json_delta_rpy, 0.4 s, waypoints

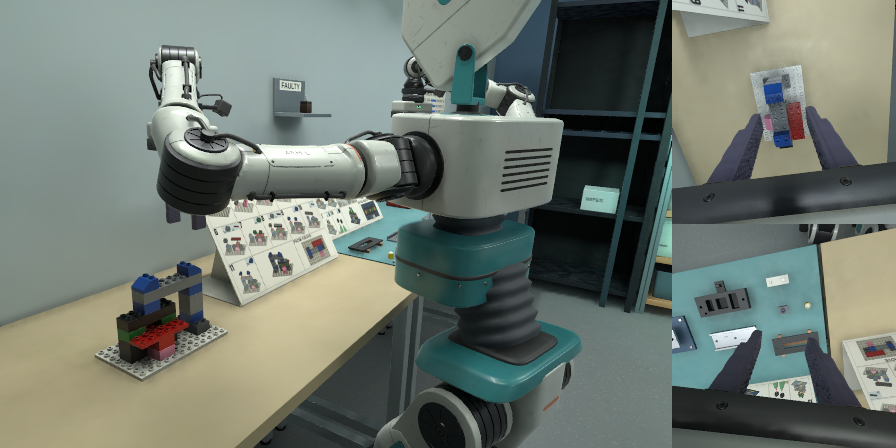R 430 -260 293, 0 0 -100, 0 100 0, 57. L 313 468 234, 1 0 -100, -95 -31 -1, 56. Base. Camera -449 770 438, 73 -63 -25, -64 -76 4

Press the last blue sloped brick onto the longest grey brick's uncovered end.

{"right": {"position": {"x": -0.1, "y": 0.0, "z": -0.2}, "rotation": {"roll": 0.0, "pitch": 0.1, "yaw": -0.1}}, "left": {"position": {"x": -40.6, "y": 20.1, "z": 27.8}, "rotation": {"roll": 0.1, "pitch": 0.0, "yaw": 0.0}}, "base": {"forward": -0.1, "left": 0.0, "turn_left": 0.0}}
